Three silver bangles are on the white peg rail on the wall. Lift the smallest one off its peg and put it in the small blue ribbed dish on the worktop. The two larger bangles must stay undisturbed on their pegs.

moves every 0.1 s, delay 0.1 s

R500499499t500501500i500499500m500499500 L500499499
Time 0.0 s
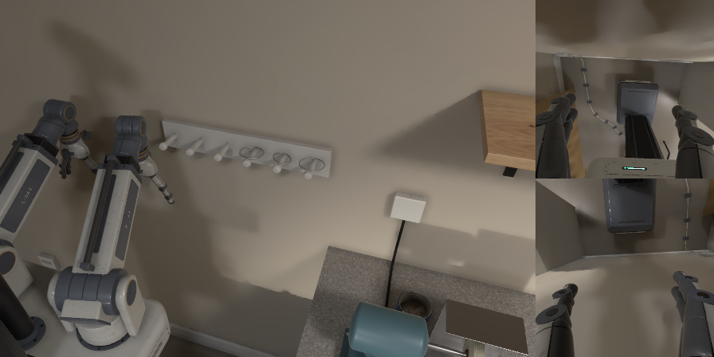C540 R408716489500600499405500532126t500425646i512574647m488574647e405665467 L350717512500600500595500468126t500575645i512426647m488426647e343666491

R498496501502502501500t500509500i500491500m500491500
R495490503504505502500t500512500i500488500m500488500
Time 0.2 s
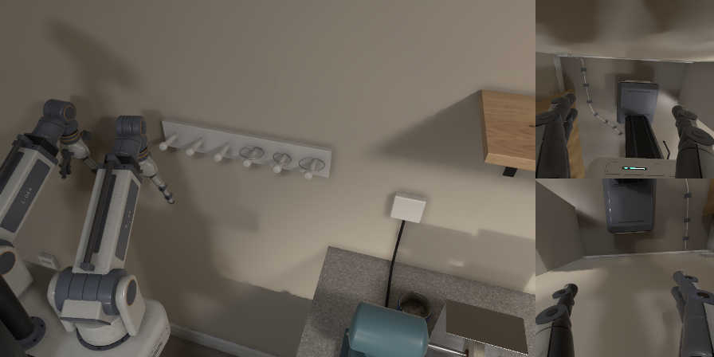C540 R408716489500600499405500532126t500426646i512573647m488573647e405665467 L350717512500600500595500468126t500575645i512426647m488426647e343666491

R493482504506509504500t500511500i500489500m500489500
R491477505508511506500t500508499i500490499m500490499
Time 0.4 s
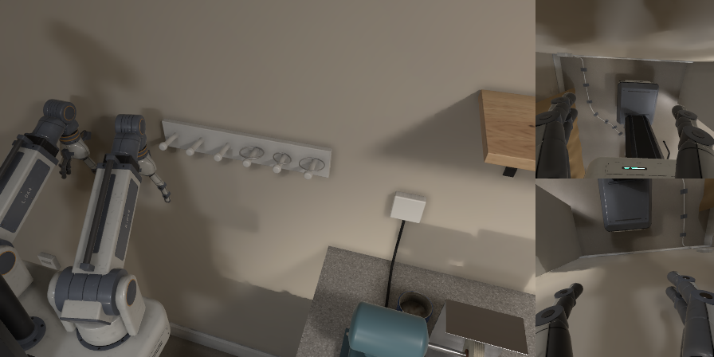C540 R407714490498600503407497536112t500435646i512564647m488564647e405664467 L350717512500600500595500468126t500575645i512426647m488426647e343666491

R491474505509513507500t500507500i500489500m500489500
R491472505510514508500t500506500i500489500m500489500
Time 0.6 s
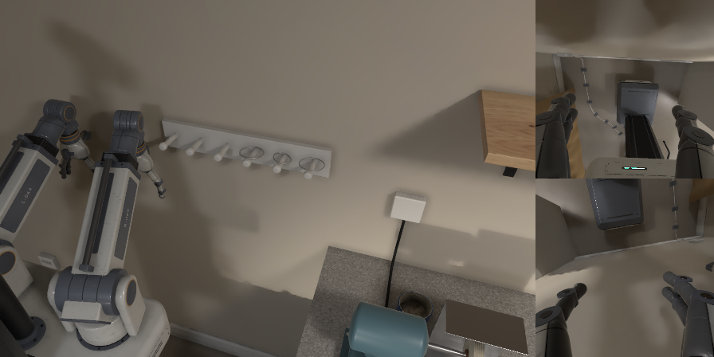C540 R405709492494599509411491544102t500439646i512558647m488558647e406661465 L350717512500600500595500468126t500575645i512426647m488426647e343666491

R492471505509515510500t500506500i500488500m500488500
R493470503509515511500t500507500i500489500m500489500
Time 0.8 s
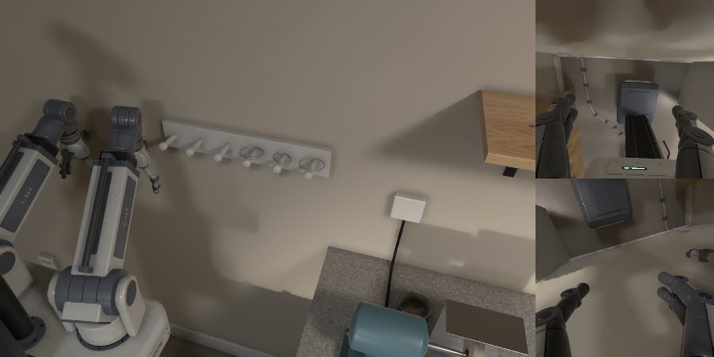C540 R403703493490598517416483552092t500443646i512552647m488552647e406657463 L350717512500600500595500468126t500575645i512426647m488426647e343666491

R496470502508514512500t500507500i500489500m500489500
R497470500507514513500t500508500i500488500m500488500
